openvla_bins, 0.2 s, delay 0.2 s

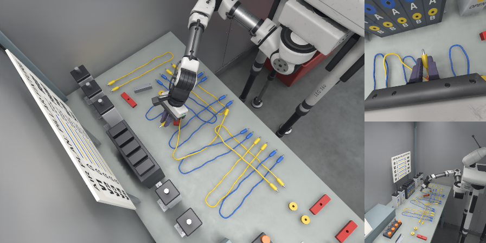R -69 2 957, -36 63 69, -62 -71 33, 13. Base. Camera 1846, -3 -39 -92

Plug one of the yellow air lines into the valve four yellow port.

128 128 128 128 128 128 0 128 128 128
